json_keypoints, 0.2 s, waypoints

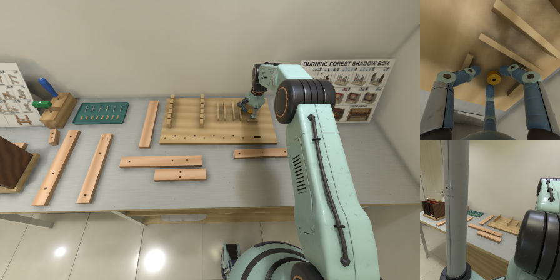R 681 30 36, 8 0 -100, 100 5 8, 40, tips 0 -28 146, 24 14 147, -24 14 147. Base. Camera 40 213 742, 54 3 -84, 5 -100 0
{"arm": {"points": [671.0, 30.3, 155.7, 650.8, 28.7, 33.7, 710.7, 31.6, 38.6], "thumb": [0.0, -27.9, 146.4], "index": [24.3, 14.1, 146.7], "middle": [-24.5, 14.2, 146.7]}, "base": [0.0, 0.0, 0.000]}

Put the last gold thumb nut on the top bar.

{"arm": {"points": [678.7, 29.6, 155.0, 654.3, 27.8, 33.7, 714.4, 30.8, 36.5], "thumb": [0.0, -27.1, 147.0], "index": [24.1, 14.1, 146.8], "middle": [-24.7, 14.1, 146.8]}, "base": [0.0, 0.2, 0.000]}
